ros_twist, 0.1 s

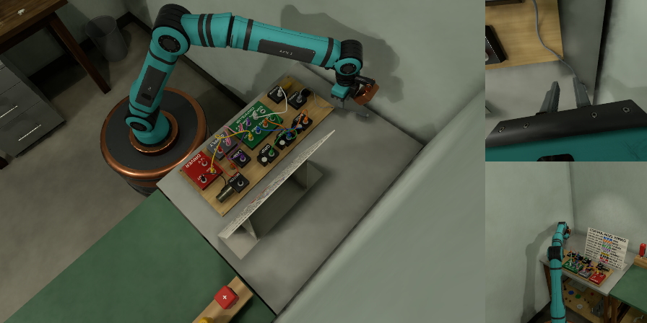R 653 661 70, 9 13 -99, -33 94 9, 27. Camera 1059 23 1019, -39 18 -90, 55 84 -7

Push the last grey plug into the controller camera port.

twist: {linear: {x: 0.047, y: 0.056, z: -0.020}, angular: {x: 0.27, y: -0.59, z: 0.26}}
gripper: {position: 0.027}
